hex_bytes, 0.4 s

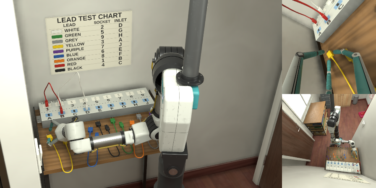R -391 1258 1502, -50 61 61, 39 79 -47, 36, tips 0 -24 200, 21 12 200, -21 12 200. Base. Camera 2116, 2 56 83, 100 -3 0

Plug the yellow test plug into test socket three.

7D97D28657F07D77F0CB1800800800800800800800800800800800800
